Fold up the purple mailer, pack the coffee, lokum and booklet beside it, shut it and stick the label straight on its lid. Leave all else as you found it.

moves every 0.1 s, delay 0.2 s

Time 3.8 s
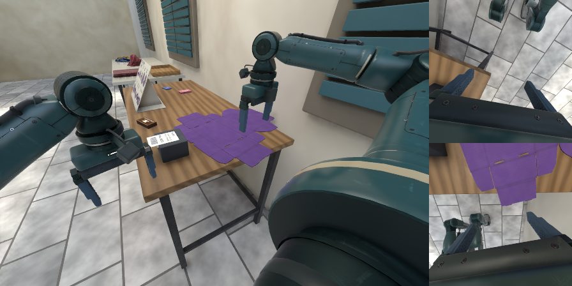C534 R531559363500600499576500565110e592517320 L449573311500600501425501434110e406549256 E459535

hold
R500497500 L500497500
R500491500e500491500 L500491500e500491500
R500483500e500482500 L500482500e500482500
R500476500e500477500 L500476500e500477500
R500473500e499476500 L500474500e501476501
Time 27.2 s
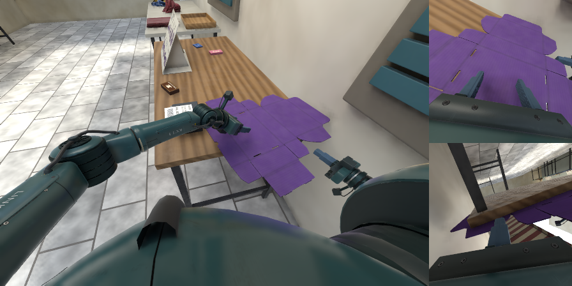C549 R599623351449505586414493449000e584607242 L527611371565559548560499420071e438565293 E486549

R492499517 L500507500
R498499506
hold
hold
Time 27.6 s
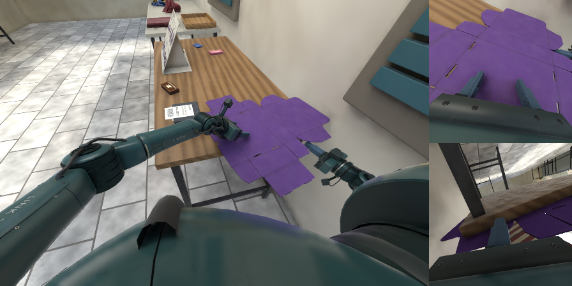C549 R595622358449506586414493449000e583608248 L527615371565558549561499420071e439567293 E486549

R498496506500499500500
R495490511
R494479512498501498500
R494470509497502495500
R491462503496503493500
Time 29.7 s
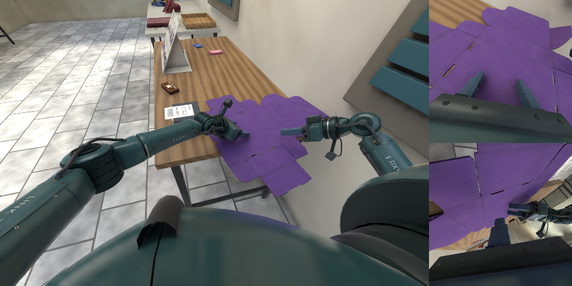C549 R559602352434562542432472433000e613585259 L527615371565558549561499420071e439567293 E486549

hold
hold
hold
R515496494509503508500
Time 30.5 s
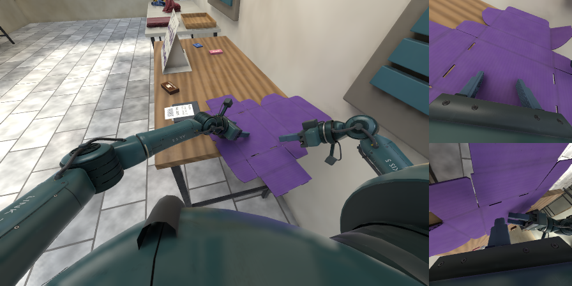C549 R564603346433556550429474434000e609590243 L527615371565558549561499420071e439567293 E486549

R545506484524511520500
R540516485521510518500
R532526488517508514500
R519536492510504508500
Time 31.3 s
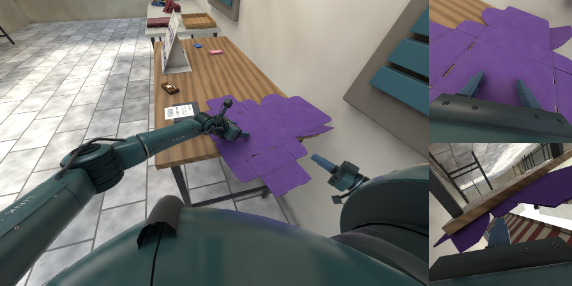C549 R589620337435500576426475437000e583607235 L527615371565558549561499420071e439567293 E486549

R483506538 L500506500
R483499540e494505530 L499507499
R484495537e494503527
R490488523498501498500
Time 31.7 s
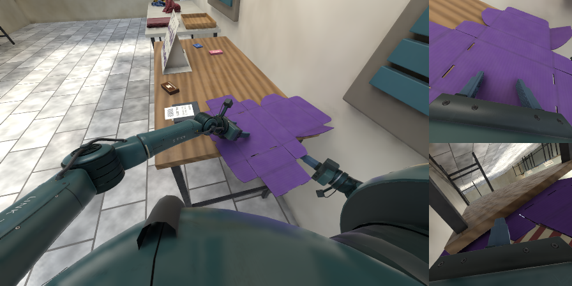C549 R583625351435500576426476437000e581609248 L527615372565558549561499420071e439567293 E486549

R497482508497502495500
R500478501495502491500
R500478500492502489500
R497478504492502489500
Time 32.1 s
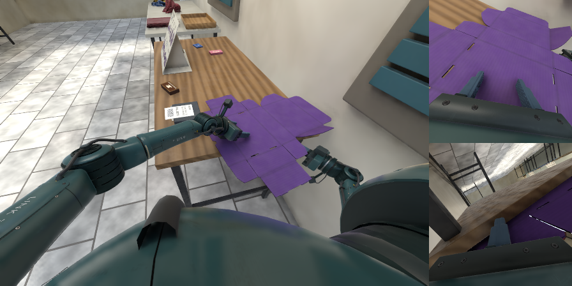C549 R579619359437505577424477439000e583608248 L527615371565558549561499420071e439567292 E486549

R493478506494502491500
R489477504498504492500
R485476500502506494500
R481477497501500499500
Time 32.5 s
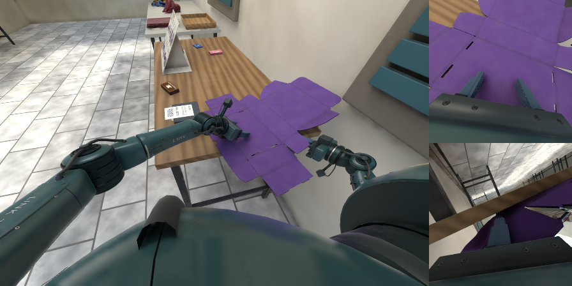C549 R578610360442523578418484444000e591604244 L527614372566557549561498420070e439567293 E486549

R478481496496492504500
R476485496491488504500
R478488496488487503500
R481492494487488500500
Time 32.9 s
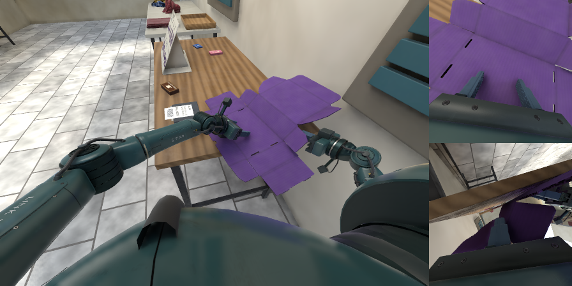C548 R573602358441526576419483443000e596601244 L527614371566557549560498420071e438567293 E486549

R481494492486490496500
R480498490486491493500 L499509500
R481501491486492492500e517484518
R480506492487493491500
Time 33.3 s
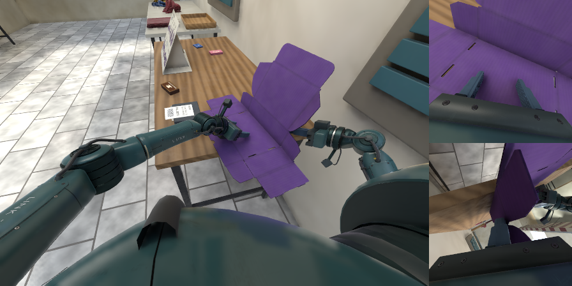C549 R565599355432543560427474436000e606594250 L527615371566557549561499420071e439567292 E486549

R479511492487494489500
R480516492487496488500
R484518492488497488500
R491514495492498491500
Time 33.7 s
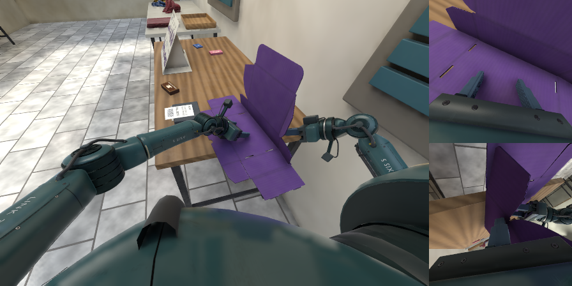C549 R556601351435562544429472435000e612587259 L527615372565558549561499420071e439567293 E486549

R498508498
hold
hold
R494501495500503501500
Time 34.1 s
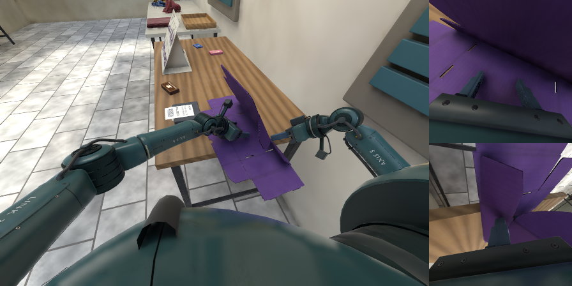C549 R553605350441572537428474436000e613584262 L527615372565558549561499420071e439567293 E486549

R488501492500507501500
R486505491498506499500
R488509493496503496500
R493508496496501496500
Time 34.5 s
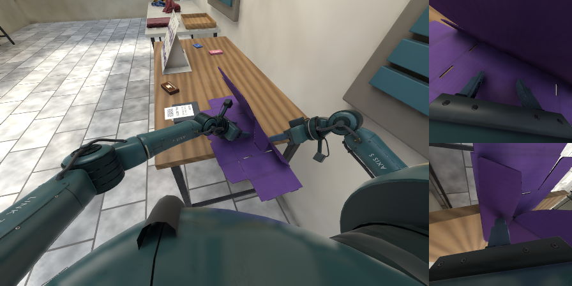C549 R550605348443572541424474441000e612586260 L527615372565558549560499420071e439567293 E486549

R497505498498500500500
R505498500503500506500
R512490502509501511500
R518487505513503513500
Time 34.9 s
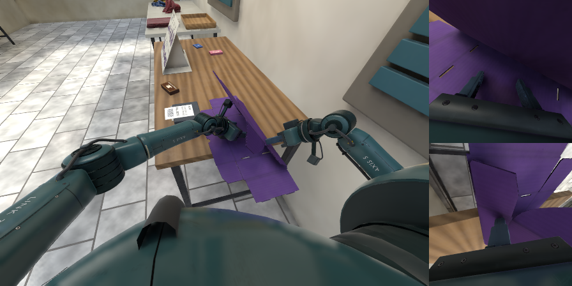C549 R548606346446574541422474443000e612586259 L527615372565558549560499420071e439567292 E486549

R520489508515505512500
R522493509515506511500
R522496508515507509500
R523500508516509507500
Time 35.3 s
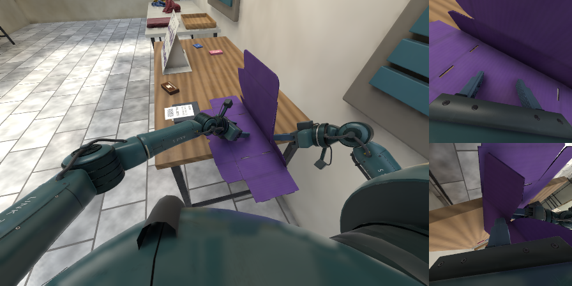C549 R556601348437554556424472441000e608592246 L527615372565558549560499420071e439567293 E486549

R522503508516510505500
R520506507515511501500
R519508505514512497500 L498504499
R518510503513513495500 L498488498
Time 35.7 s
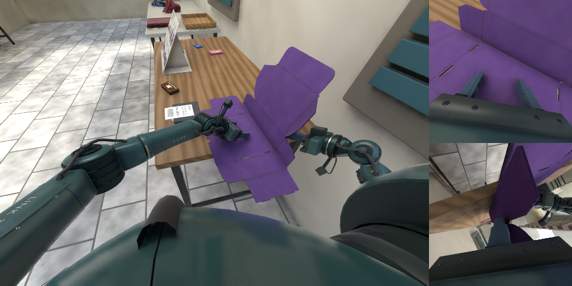C549 R565601351441532574419478446000e598599236 L527615372565558549560499420071e439567292 E486549

R518511498510513493500 L497470497499501501494
R520509480498511488500e490497473 L489460491500502501500
R522506462486507485500e505485467 L477464483500503502492e461476502
R519505457478502485500 L467470477500504502500
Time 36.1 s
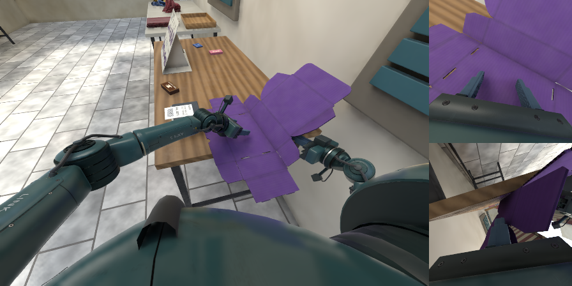C549 R573605350459524588409493459000e589601226 L526607370565559548560499420065e433561294 E486549

R514506459474498486500 L463476474500505501492
R508505464472495487500 L460479472500505501500
R500503469473492488500 L460479472500505502493
R488501476474488487500 L457480474499505502500
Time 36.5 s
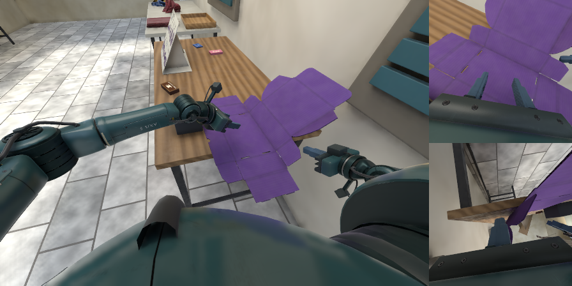C549 R580606333469559575408501461000e600591219 L512594360566560545555501417049e412554290 E486549

R476500483476485486514 L456481476499506502493
R467499489478482486508 L455485479500506502500
R463497493481480487518 L453488481500505502494
R461496497486480489500 L450492485500505501500e467496470
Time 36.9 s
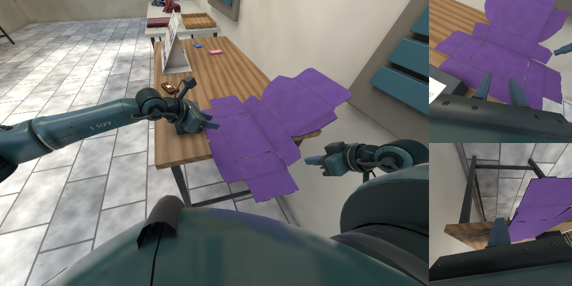C549 R573606324473586543417502444006e617579238 L494586349567562540549502413035e394550281 E486549

R463496500492481492528 L450496490500504501494e472498471
R469496502495483495500 L454500494500504501500e478499475
R476497503497486497500 L461502497e484503479
R478499504498488498516e491501531 L463503500500503501494e488504482
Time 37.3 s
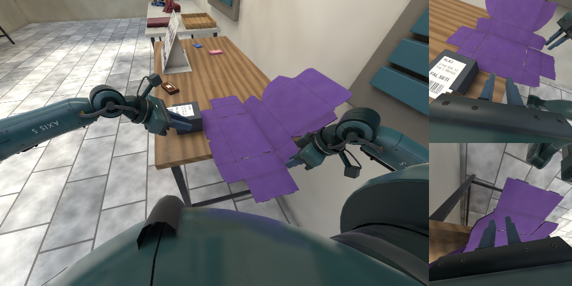C549 R557605323479596520437502423031e625562266 L473583344568564536544504410022e382548268 E486549

R472499505498486498500e477532530 L458504499500503501500
R465499505498483497520e466543536 L453504499500503501495
R458500504498479495500e457539542 L450505499500503501500
R452500504500476494510e452528547 L448505500500504501497
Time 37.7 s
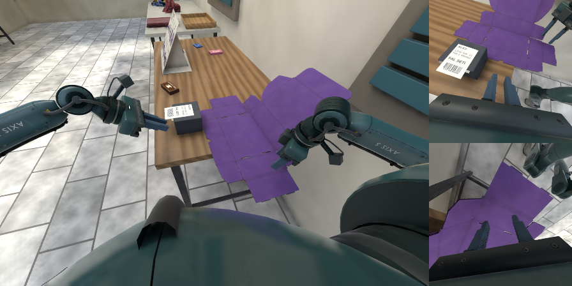C549 R546604325480597513454502411055e616570280 L455584343569564533540505408012e376550260 E486549

R447502502502474493500e453511549 L447504500500504501500
R447505499503474492500e457497547 L447505499500503502494
R448506498505475493500e458489543 L448504497500503502500
R448508499506475494500e457486539 L451504496500504501500
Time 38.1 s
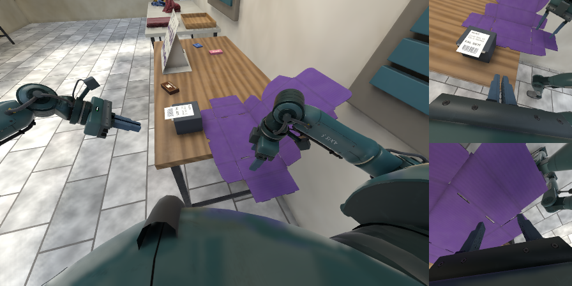C549 R525605326486599507488505401070e596577300 L433586343570565530535505406002e373550253 E486549

R451512499506476494500e456493530 L468503497
R457517499505479494500 L488502499
R473528498503486496500
R488536498502494499500
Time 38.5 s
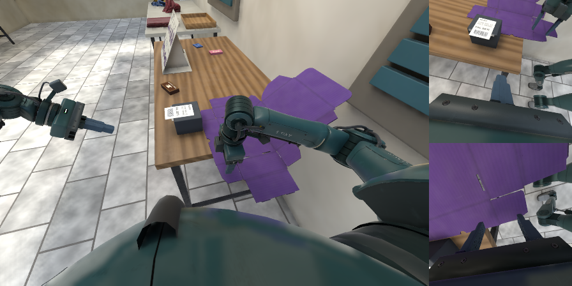C549 R503609325494599512525513404070e577574314 L417588341570566527531506405000e372550251 E486549

R497527498
R500510499500499501500
hold
hold
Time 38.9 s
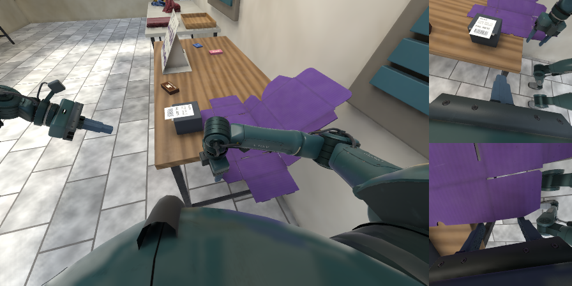C549 R498621325495599513534514407070e575577312 L416588341570566527531506405000e372550251 E486549

R508500502500502500500
R515500502500503500500
R521500498500499500500
R525500493500494500500
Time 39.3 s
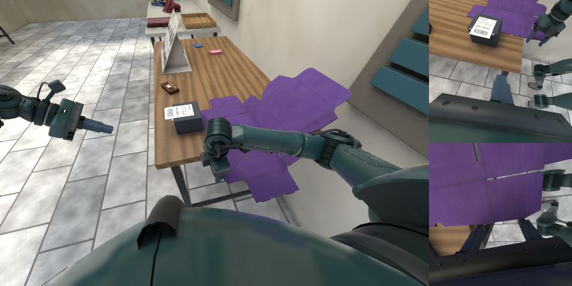C549 R500621325495599513533514407070e578577311 L417588341570566527531506405000e372550251 E486549

R527500491500491500500
R528501491500491500500
R528501491500491500500
R528500492499491500500
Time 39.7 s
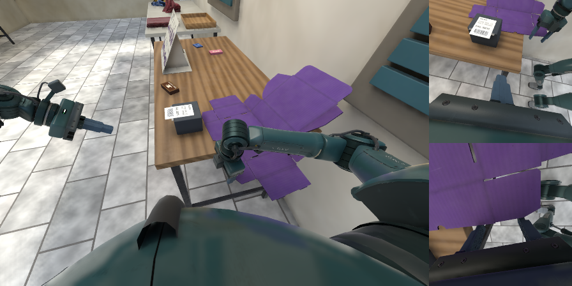C549 R511621322494599513542515410070e591574307 L417588341570566527531506405000e372550251 E486549

R528500492499490500500
R528501493500490500500
R528500494500491500500
R529500495500491499500
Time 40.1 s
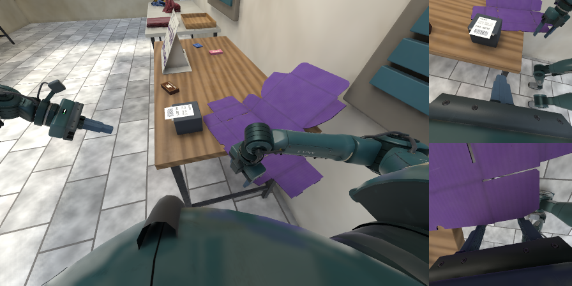C549 R523621319491599512554514417070e604568300 L416588341570566527531506405000e372550251 E486549

R529499496500490499500
R528499497500490500500
R528500498500490500500
R529501498500490500500
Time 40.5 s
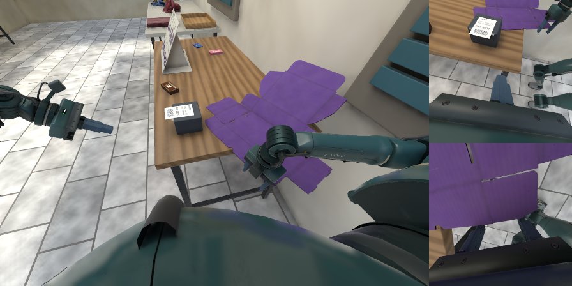C549 R535621317491599511566514426070e615559292 L416588341570566527531506405000e372550251 E486549

R529500499500491500500
R530499502500491500500
R530500503499490500500
R529501503499490500500
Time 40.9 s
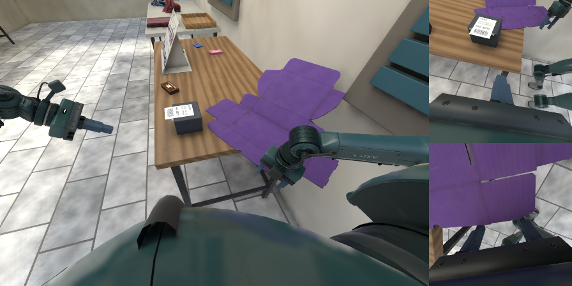C549 R547621316489599509576515436070e623549282 L416588341570566527531506405000e372550251 E486549

R528501503500491500500
R527500503500491500500
R518500501
R506500500
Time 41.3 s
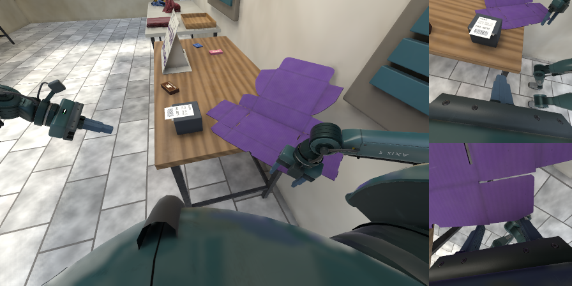C549 R560621318487599507584514448070e627540275 L416588341570566527531506405000e372550251 E486549

R500500500500500499500
hold
hold
hold
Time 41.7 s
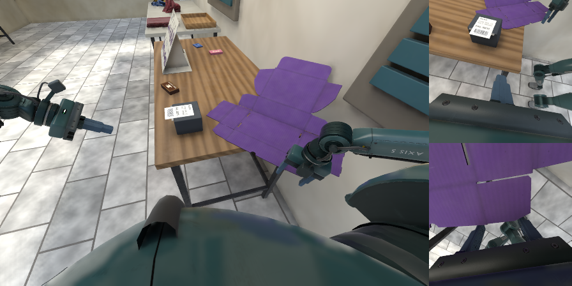C549 R563621318488599506586514451070e627539274 L417588341570566527531506405000e372550251 E486549

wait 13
Re500500500
Re500500500
Re500500500
Re500500500
Re500500500
Re500500500
Re500500500
Re500500500
Re500500500
Re500500500
Re500500500
Re500500500
Re500500500
Re500500500
Re500500500
Re500500500
Re500500500
Re500500500
Re500500500
Re500500500
hold
hold
hold
R499500500500499501500
R495501501501499502500
R489501502501499504500
R483500503501498506500
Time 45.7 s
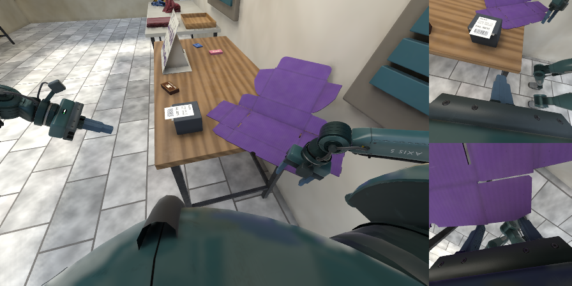C549 R562621318487599507586515451070e627539274 L416588341570566527531506405000e372550251 E486549

R478499505501497508500
R472498505501497510500
R467497506502497512500e497514505
R463496506503497515500e496516505
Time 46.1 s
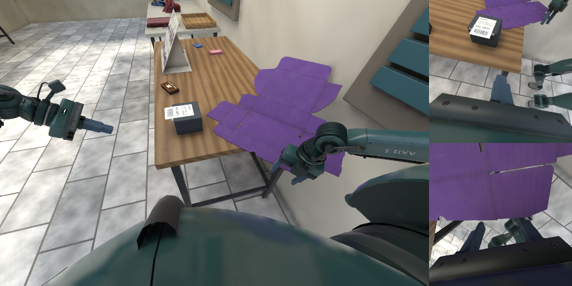C549 R554621319477597508586524454070e626542277 L416588341570566527531506405000e372550251 E486549

R459494506502498517500e496520504
R457490508503499519500e494522504
R456487509503501521500e495524501
R457483511504502523500e494526498
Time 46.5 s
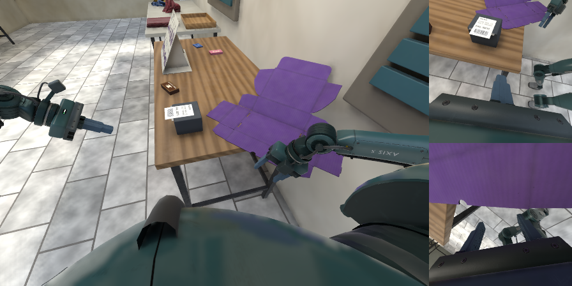C549 R538618322455589509579544458070e624551279 L416588341570566527531506405000e372550251 E486549

R460480513504504523500e494527495
R465477516505507524500e494528491
R473474520505510525500e494529486
R484472523505513525500e494530480
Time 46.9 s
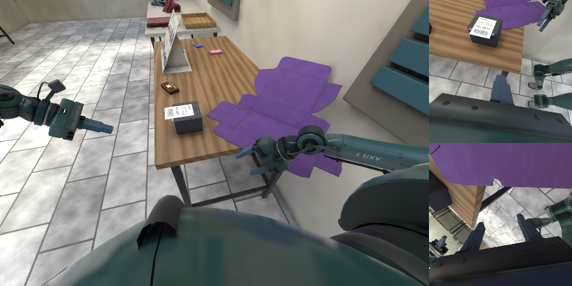C549 R520611327429569517558570458070e621563277 L416588341570566527531506405000e372550251 E486549

R496473527505516524500e493530474
R508475529505519523500e492530469
R519479528505521521500e490531463
R529486523505521518500e486532455
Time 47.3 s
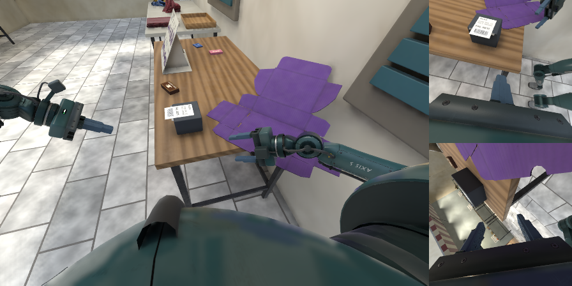C549 R515599338415538537520588456070e618576266 L416588341570566527531506405000e372550251 E486549

R534493514504521515500e480532449
R533500503503518510500e476529447
R528506494502515506500e472526449
R524509488501512504500e469521450
